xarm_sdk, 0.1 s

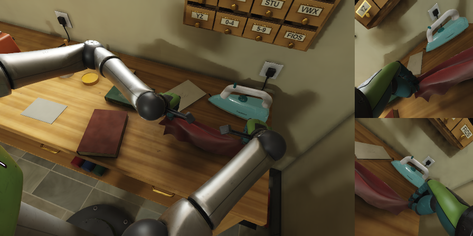R 776 22 142, 9 11 -99, 63 77 14, 0, tips 16 38 125, 22 51 126, 3 49 125, -13 47 121, -28 49 109. L 566 191 142, 9 11 -99, -62 -77 -14, 0, tips 15 -37 125, 21 -51 126, 4 -50 125, -13 -47 122, -28 -49 109. Camera 416 -225 696, 23 57 -79, 95 -31 6
right.set_servo_cartesian([775.9, 22.2, 141.7, 172.1, 0.1, 140.8])
right.set_gripper_position(0)
right.move_thumb(15.5, 37.8, 124.8)
right.move_index(21.6, 50.8, 125.8)
right.move_middle(3.3, 49.0, 125.3)
right.move_ring(-12.5, 46.8, 121.2)
right.move_little(-27.6, 49.0, 109.4)
left.set_servo_cartesian([566.4, 191.2, 142.0, -172.1, -0.1, -39.1])
left.set_gripper_position(0)
left.move_thumb(14.9, -36.6, 124.9)
left.move_index(20.9, -51.0, 125.9)
left.move_middle(3.7, -50.0, 125.3)
left.move_ring(-12.5, -47.1, 121.9)
left.move_little(-27.7, -49.0, 109.4)

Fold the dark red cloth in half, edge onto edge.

right.set_servo_cartesian([775.8, 22.1, 141.6, 172.1, 0.1, 140.8])
right.set_gripper_position(2)
right.move_thumb(16.2, 51.4, 120.4)
right.move_index(20.1, 40.4, 122.2)
right.move_middle(3.9, 45.5, 123.3)
right.move_ring(-12.5, 47.2, 121.6)
right.move_little(-27.5, 49.4, 109.3)
left.set_servo_cartesian([566.3, 191.1, 142.0, -172.1, -0.1, -39.1])
left.move_thumb(16.0, -49.9, 120.8)
left.move_index(19.9, -41.0, 122.6)
left.move_middle(4.5, -48.3, 124.3)
left.move_ring(-12.5, -47.9, 121.9)
left.move_little(-27.6, -49.4, 109.3)
